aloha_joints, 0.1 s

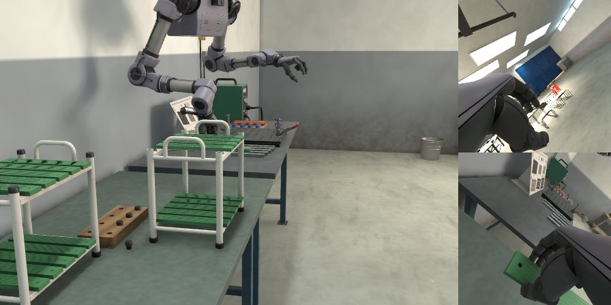R joints -30 10 117 45 -96 -104, 159 -220 171, 1 1 -100, -33 94 0, 36, tips 15 19 124, 22 69 125, 5 70 125, -12 43 56, -28 40 51. L joints -36 26 137 9 -22 8, 394 281 431, 62 -12 -77, -74 24 -63, 43, tips 15 -18 124, 23 -76 126, 5 -75 126, -11 -40 66, -27 -38 60. Torso joints 758. Base. Camera 1132 -1906 556, -44 87 -21, 89 45 0
[-0.622, 0.450, 2.386, 0.157, -0.380, 0.145, 0.45, 0.015, -0.018, 0.124, 0.023, -0.076, 0.126, 0.005, -0.075, 0.126, -0.011, -0.040, 0.066, -0.027, -0.038, 0.060, -0.519, 0.181, 2.036, 0.788, -1.672, -1.820, 0.37, 0.015, 0.019, 0.124, 0.022, 0.069, 0.125, 0.005, 0.070, 0.125, -0.012, 0.043, 0.056, -0.028, 0.040, 0.051, 0.758, 0.000, 0.000, 0.000]

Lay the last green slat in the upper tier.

[-0.621, 0.446, 2.386, 0.157, -0.382, 0.141, 0.44, 0.015, -0.018, 0.124, 0.023, -0.076, 0.126, 0.005, -0.075, 0.126, -0.012, -0.040, 0.065, -0.027, -0.038, 0.059, -0.510, 0.407, 2.101, 1.003, -1.625, -1.695, 0.22, 0.020, 0.058, 0.111, 0.020, 0.050, 0.119, 0.005, 0.052, 0.119, -0.012, 0.043, 0.056, -0.028, 0.040, 0.051, 0.758, 0.000, 0.000, 0.000]
